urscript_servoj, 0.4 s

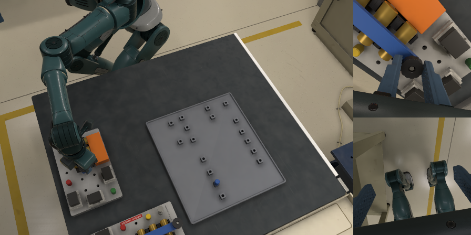R joints 104 15 -70 88 -76 114 -101, 416 -29 228, 0 0 -100, 0 -100 0, 110. L joints 96 12 88 58 85 94 125, 466 590 76, 0 1 -100, -27 96 1, 29. Torso joints 164. Base. Camera 516 1039 1034, -35 -37 -86, -77 63 4
servoj([1.8202, 0.2653, -1.2163, 1.5412, -1.3208, 1.9865, -1.7689]) # right
rq_move(0) # right
servoj([1.6764, 0.2087, 1.5309, 1.0144, 1.4856, 1.6335, 2.1894]) # left
rq_move(189) # left
set_torso([0.164])
set_base([0.000, 0.000, 0.0000])

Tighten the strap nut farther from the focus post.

servoj([1.6871, 0.2114, 1.5482, 1.0065, 1.4656, 1.6218, 1.3182]) # left
rq_move(195) # left
set_base([0.000, 0.000, -0.0004])
